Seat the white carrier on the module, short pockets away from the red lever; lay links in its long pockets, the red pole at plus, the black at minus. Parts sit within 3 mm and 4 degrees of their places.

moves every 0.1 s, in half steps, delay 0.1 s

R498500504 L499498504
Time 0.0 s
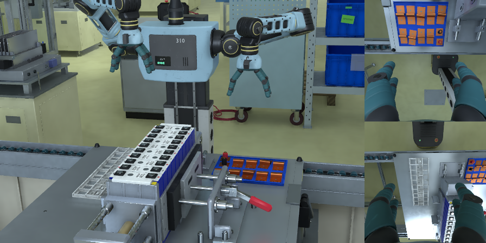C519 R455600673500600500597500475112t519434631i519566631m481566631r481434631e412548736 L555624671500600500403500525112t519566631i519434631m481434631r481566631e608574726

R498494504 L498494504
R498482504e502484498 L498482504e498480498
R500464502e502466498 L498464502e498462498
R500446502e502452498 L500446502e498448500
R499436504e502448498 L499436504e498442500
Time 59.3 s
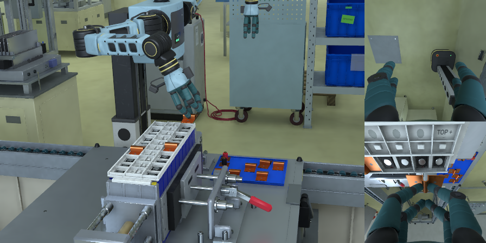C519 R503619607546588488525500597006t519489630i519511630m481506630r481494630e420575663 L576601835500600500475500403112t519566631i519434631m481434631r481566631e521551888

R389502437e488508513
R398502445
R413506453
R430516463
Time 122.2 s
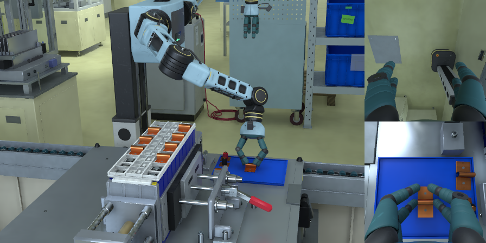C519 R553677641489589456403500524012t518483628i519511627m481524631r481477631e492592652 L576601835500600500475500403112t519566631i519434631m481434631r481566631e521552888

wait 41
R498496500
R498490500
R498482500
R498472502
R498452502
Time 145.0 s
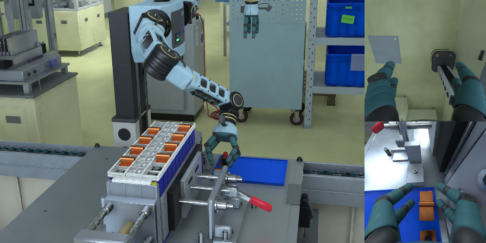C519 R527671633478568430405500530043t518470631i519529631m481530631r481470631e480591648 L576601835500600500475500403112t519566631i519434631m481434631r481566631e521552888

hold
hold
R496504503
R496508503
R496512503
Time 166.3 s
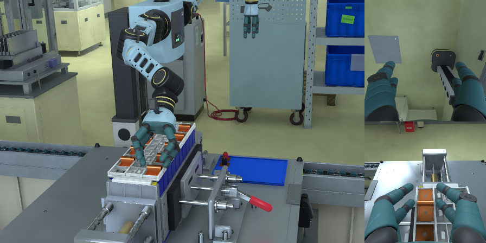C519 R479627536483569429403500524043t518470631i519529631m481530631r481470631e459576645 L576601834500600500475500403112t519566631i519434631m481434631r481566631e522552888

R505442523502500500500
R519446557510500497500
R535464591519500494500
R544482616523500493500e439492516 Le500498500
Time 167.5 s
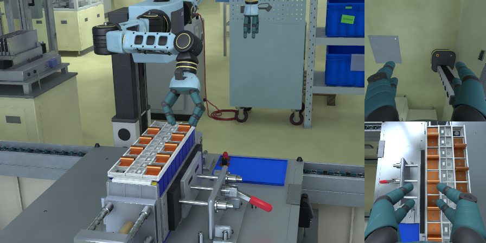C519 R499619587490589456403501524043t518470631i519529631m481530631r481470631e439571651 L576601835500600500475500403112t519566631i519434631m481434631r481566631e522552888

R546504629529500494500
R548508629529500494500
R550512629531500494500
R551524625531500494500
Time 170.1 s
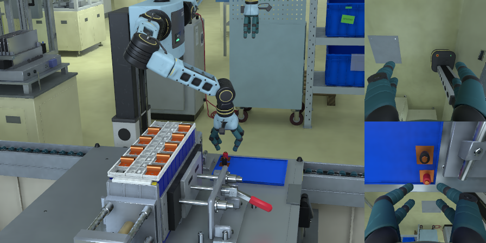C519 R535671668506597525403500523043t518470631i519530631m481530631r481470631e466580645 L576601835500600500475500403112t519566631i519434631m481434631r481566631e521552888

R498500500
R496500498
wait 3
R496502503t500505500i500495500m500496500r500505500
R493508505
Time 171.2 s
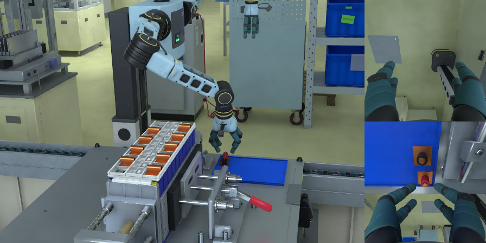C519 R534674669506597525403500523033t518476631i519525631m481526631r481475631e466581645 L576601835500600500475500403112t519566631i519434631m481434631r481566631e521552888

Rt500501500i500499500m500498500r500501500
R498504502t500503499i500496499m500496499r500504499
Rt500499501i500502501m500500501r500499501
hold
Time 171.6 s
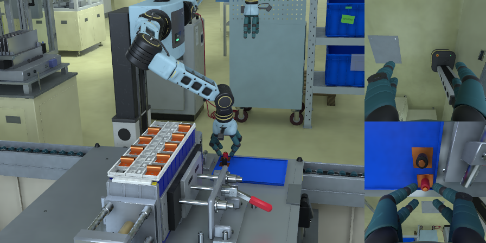C519 R534676669506597525403500523026t518478631i519521630m481523630r481479630e468581645 L576601835500600500475500403112t519566631i519434631m481434631r481566631e521552888

hold
Rt500506500i500495500m500496500r500505500
Rm500495500
Rt500506500i500494500m500495500r500506500
Rt500506500i500495500m500495500r500505500
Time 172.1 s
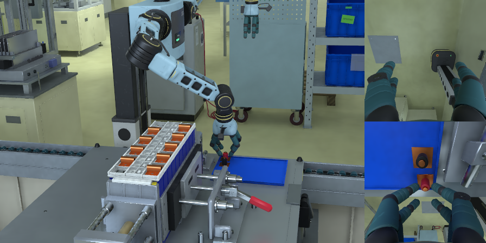C519 R534676669506597525403500523020t518482631i519519631m481520631r481481631e468581645 L576601835500600500475500403112t519566631i519434631m481434631r481566631e521552888

Rt500506500i500495500m500495500r500505500
Rt500502500i500494500m500495500r500505500
Rt500500499i500499499m500495500r500505500
Rm500495500r500505500
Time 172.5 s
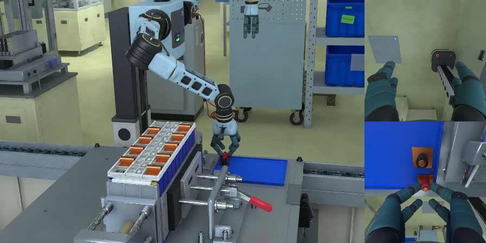C519 R534676669506597525403500523015t518485632i519516632m481514631r481487631e468581645 L576601835500600500475500403112t519566631i519434631m481434631r481566631e521552888

Ri500500499m500495500r500505500
Rm500495500r500505500
Rm500495500r500505500
Rm500495500r500504500
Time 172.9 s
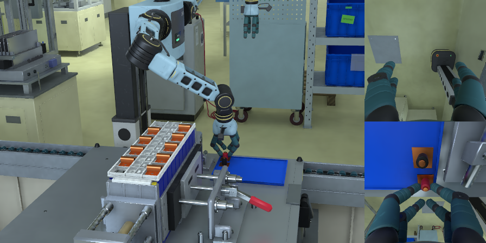C519 R534676669506597525403500523016t518485631i519517631m481509631r481492631e468581645 L576601835500600500475500403112t519566631i519434631m481434631r481566631e521552888

Rt500502500i500496499m500498499r500503499
Rt500505498i500491497m500494496r500507496
Rt500509497i500487495m500489494r500512494
Rt500509496i500487495m500488494r500512493
Ri500487495
Rt500508497
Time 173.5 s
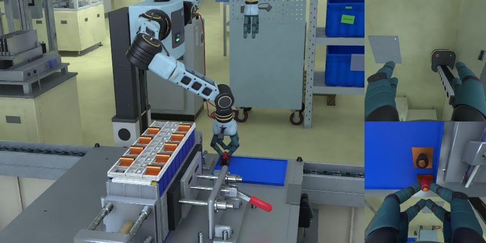C519 R534676669506597525403500523013t518486631i519515631m481507630r481495631e468581645 L576601835500600500475500403112t519566631i519434631m481434631r481566631e521552888

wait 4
R498496500
R498490500
R498482500
R498472502
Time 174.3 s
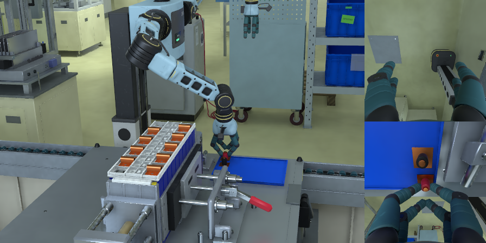C519 R534676668506597525403500523013t518486630i519515631m481507630r481495630e467581645 L576601835500600500475500403112t519566631i519434631m481434631r481566631e521552888

R496454499
R488432496
R470412486
R448400477
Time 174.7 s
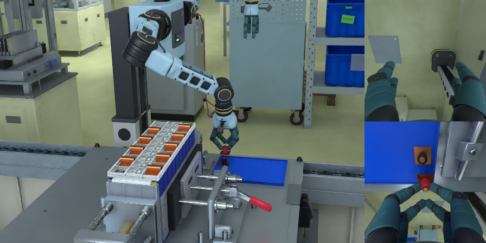C519 R534669668507597525403501523013t518486630i519515631m481507630r481495630e464579645 L576601835500600500475500403112t519566631i519434631m481434631r481566631e521552888

R433392471
R423390468
R420394464e403484532
R420398460502500502500e408492539
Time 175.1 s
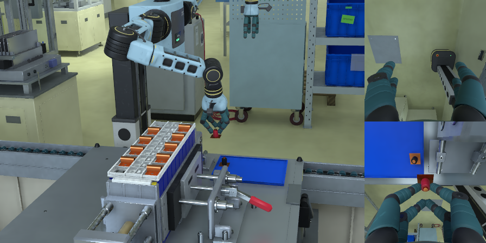C519 R524651663507597524403501524013t518486630i519515631m481507630r481495630e447574647 L576601835500600500475500403112t519566631i519434631m481434631r481566631e521552888

R416406451
R410414444502500502500
R406426432
R407436424
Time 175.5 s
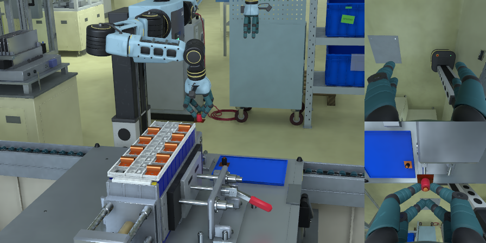C519 R510634655507597524403501524013t518486630i519515631m481507630r481495630e431572655 L576601835500600500476500403112t519566631i519434631m481434631r481566631e522552888

R406448415e459500533
R408456412500500502500e470502526
R414464416e477500521
R419470423e484500514
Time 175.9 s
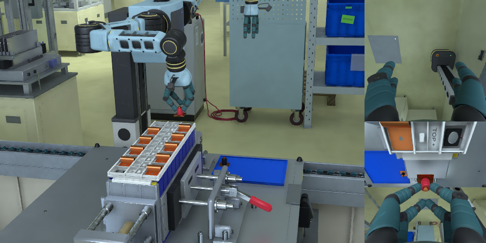C519 R494624641507597525403501524013t518486630i519515631m481507630r481495630e422572662 L576601835500600500475500403112t519566631i519434631m481434631r481566631e522552888

R431482437500500502500
R446496451
R465512471
R482518486
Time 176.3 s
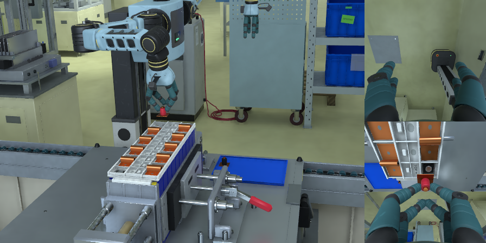C519 R482621629507597525403501524013t518486630i519515631m481507630r481495630e420572664 L576601835500600500476500403112t519566631i519434631m481434631r481566631e522551888

R493516495
hold
hold
hold
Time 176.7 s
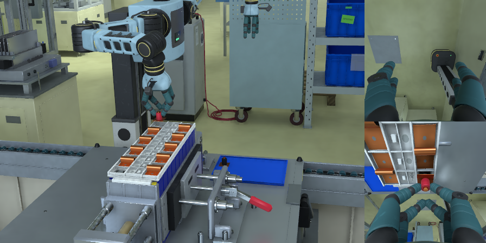C519 R480623627506597525403500524013t518486630i519515631m481507630r481495630e420572664 L576601835500600500475500403112t519566631i519434631m481434631r481566631e522551888

R498502502
R499508504500498500500
R499516504500496500500
R500524502
R498524502
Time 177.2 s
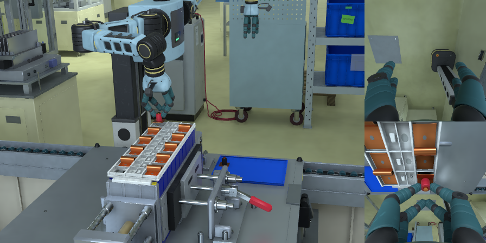C519 R480625627506597525403500523013t518486630i519515631m481507630r481495630e420572664 L576601835500600500475500403112t519566631i519434631m481434631r481566631e522551888

R498518502
R498510502
hold
hold
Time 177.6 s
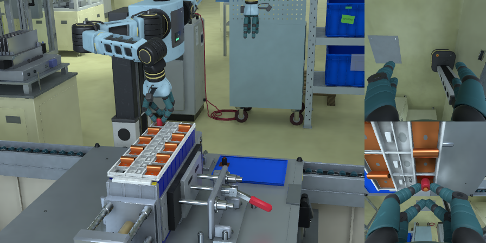C519 R480628627506597525403500523013t518486630i519515631m481507630r481495630e420572664 L576601835500600500475500403112t519566631i519434631m481434631r481566631e522551888

hold
Rt500504499i500493498m500494498r500506498
R498498502t500499500i500499500m500501500r500501500
Rt500498500i500502500m500502500r500498500
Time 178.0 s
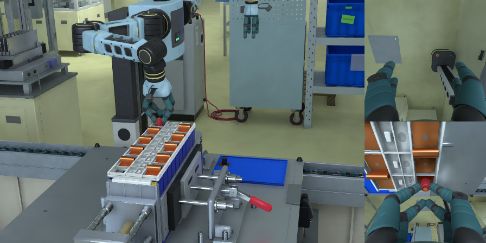C519 R480629627506597525403500523014t518486631i519515631m481507630r481495630e420572664 L576601835500600500475500403112t519566631i519434631m481434631r481566631e522551888

Rt500496500i500504500m500504500r500496500
R500498502t500491500i500510500m500513500r500485500
Rt500491500m500513500r500485500
R500492502t500496500i500504500m500511500r500487500
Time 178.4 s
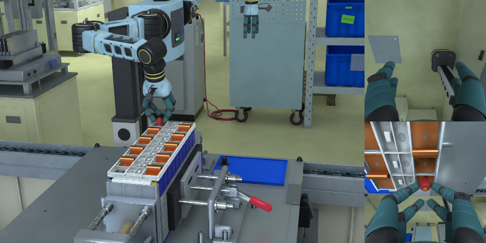C519 R480628627506597525403500523026t518479631i519521631m481515631r481487631e420572664 L576601835500600500475500403112t519566631i519434631m481434631r481566631e522551888

R500484502
R505464505498500500500
R515450508496500501500i500499500e502500498
R538462519483500504500e505502495
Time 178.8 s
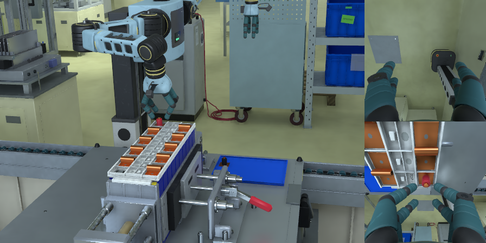C519 R481625627506597524403500523031t518477631i519524631m481522631r481477631e420571664 L576601835500600500475500403112t519566631i519434631m481434631r481566631e522551888

R561488528471500506500
R582514537463502509500
R591528542458502511500
R595534542457500509500
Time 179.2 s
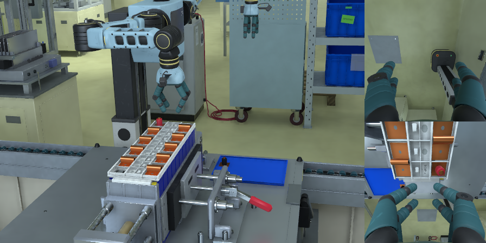C519 R491623632501600507403499523030t518477631i519523631m481523631r481477631e422571662 L576601835500600500475500403112t519566631i519434631m481434631r481566631e522551888

R595538542457500509500
R592542540459500509500
R588548539459500509500
R580556538457500509500
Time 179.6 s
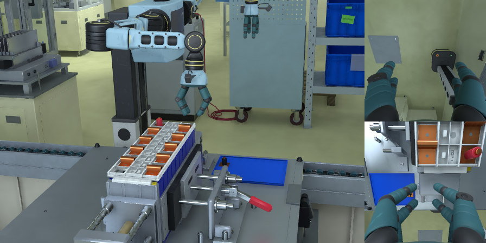C519 R508630638494598482403499524030t518477631i519523631m481523631r481477631e433569654 L576601835500600500475500403112t519566631i519434631m481434631r481566631e522551888

R574564538457500509500
R566574539457500509500
R560580538457500509500
R552588537457500509500
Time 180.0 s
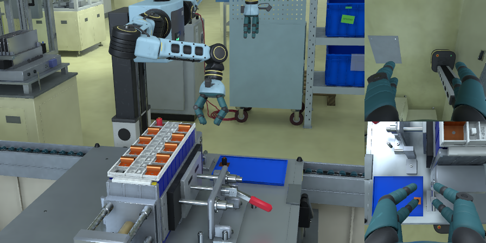C519 R521642644489590457403499524030t518477631i519523631m481523631r481477631e453573646 L576601835500600500475500403112t519566631i519434631m481434631r481566631e522551888

R546590534457500509500
R539588529461500509500
R531584524465500508500e606560524
R520576517477500505500
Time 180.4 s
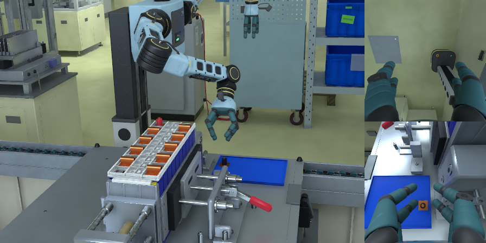C519 R529657649484576437403500525030t518477631i519523631m481523631r481477631e475584646 L576601835500600500475500403112t519566631i519434631m481434631r481566631e521552888

R511568509
R502554502
R498538500
R496522499
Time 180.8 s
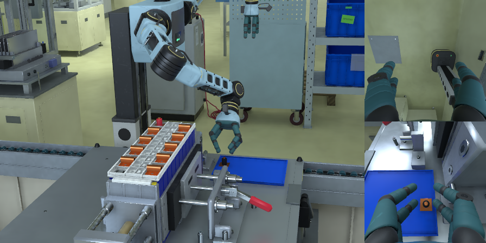C519 R531668650482570431403500525030t518477631i519523631m481523631r481477631e486592649 L576601835500600500475500403112t519566631i519434631m481434631r481566631e521552888

hold
hold
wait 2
R498502500
R498506500
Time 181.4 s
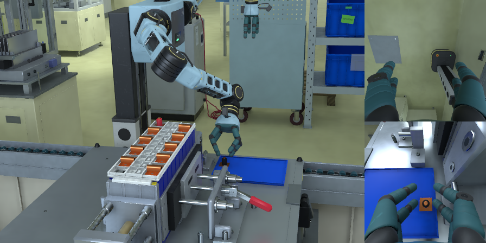C519 R531670650483571431403500525030t518477631i519523631m481523631r481477631e487593650 L576601835500600500475500403112t519566631i519434631m481434631r481566631e521552888

R498514502
R498520502
R498520500
R498516498
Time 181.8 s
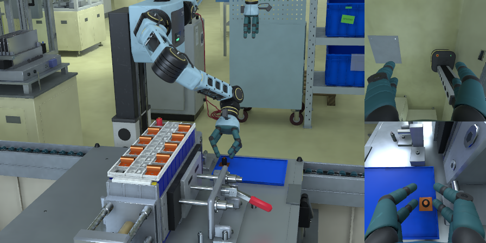C519 R531672651482571431403500525030t518477631i519523631m481523631r481477631e487594650 L576601835500600500475500403112t519566631i519434631m481434631r481566631e521552888

R498510500
hold
hold
hold
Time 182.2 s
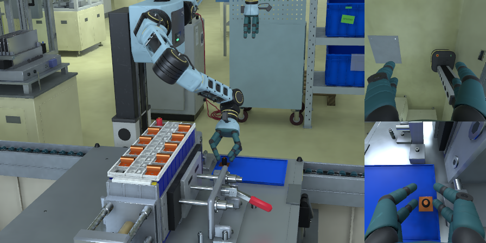C519 R531675650482571431403500525030t518477631i519523631m481523631r481477631e488595651 L576601835500600500475500403112t519566631i519434631m481434631r481566631e521552888

Rt500504500i500495500m500496500r500504500
hold
Rt500504500i500495500m500496500r500504500
Rt500504500i500495500m500496500r500504500
Rt500504500i500495500m500496500r500504500
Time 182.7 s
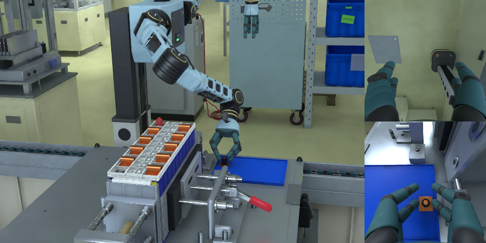C519 R531675651483571431403500525022t518481631i519519631m481519631r481481631e488595651 L576601835500600500475500403112t519566631i519434631m481434631r481566631e521552888

Rt500504500i500495500m500496500r500504500
Rt500504500i500495500m500496500r500504500
Rt500504500i500495500m500499500r500504500
Rt500504500i500495500m500501500r500499500
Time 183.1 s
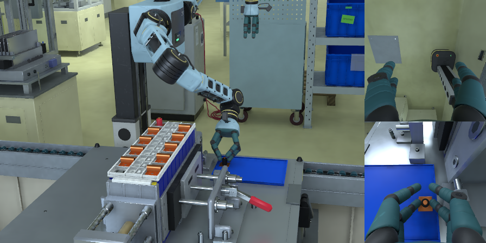C519 R531675651483571431403500525012t518486631i519514631m481516631r481484631e488595651 L576601835500600500475500403112t519566631i519434631m481434631r481566631e521552888

Rt500504500i500495500
Rt500504500i500495500
Rt500504500i500495500
Rt500504500i500496500
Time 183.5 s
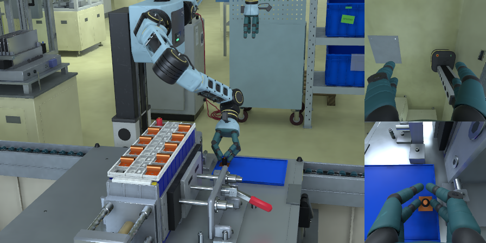C519 R531675651483571431403500525002t518490631i519508631m481517631r481483631e488595651 L576601835500600500475500403112t519566631i519434631m481434631r481566631e521552888

Ri500499500m500499500
Rt500503498i500494497m500494498r500506498
Rt500503500i500498499m500495500r500505500
Rm500500501r500502500
Rt500503499i500494498m500496499r500504499
Rt500506497i500489495m500491496r500509496
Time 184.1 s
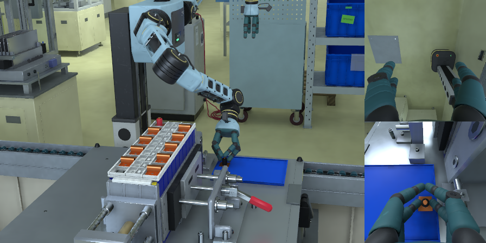C519 R531675651483571431403500525000t518494632i519507632m481516632r481484631e488595651 L576601835500600500475500403112t519566631i519434631m481434631r481566631e521552888

Rt500508495i500485492m500487494r500512494
Ri500486493r500512495
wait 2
R498494500
R498490500
R498482500
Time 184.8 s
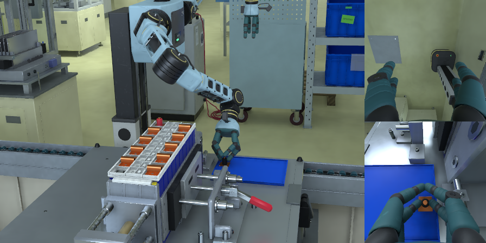C519 R531674650483571431403500525000t518494630i519505631m481515630r481485630e488595651 L576601835500600500475500403112t519566631i519434631m481434631r481566631e521552888

R498474500
R497454496
R496432487
R488412466
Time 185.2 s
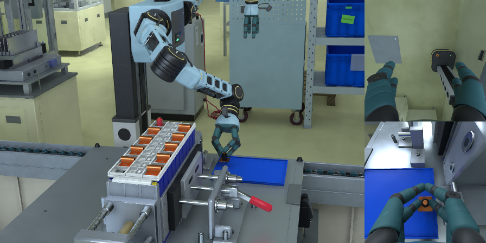C519 R531669650483571431403500525000t518494630i519505631m481515630r481485630e486593650 L576601835500600500475500403112t519566631i519434631m481434631r481566631e521552888

R483402443
R477398425
R474400416
R473400412
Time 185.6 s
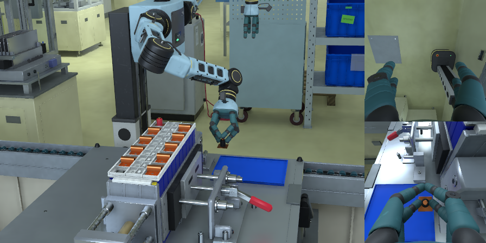C519 R529652640483571432403500525000t518494630i519505631m481514630r481485630e477585646 L576601835500600500475500403112t519566631i519434631m481434631r481566631e521552888

R475400412
R475398412
R475398412
R469402409
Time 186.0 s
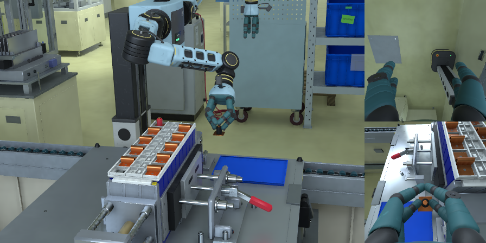C519 R525635625483571432403500525000t518494630i519505631m481514630r481485630e463577645 L576601835500600500476500403112t519566631i519434631m481434631r481566631e521552888

R460410406
R446426400
R435444397e436488514
R422464397e433494520
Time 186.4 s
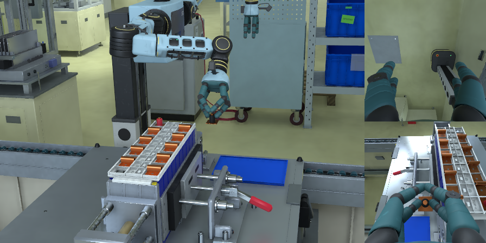C519 R518620608483571432403500525000t518494630i519505631m481514630r481485630e452573646 L576601835500600500475500403112t519566631i519434631m481434631r481566631e521552888

R414478398
R410492400
R408498400
R408500400
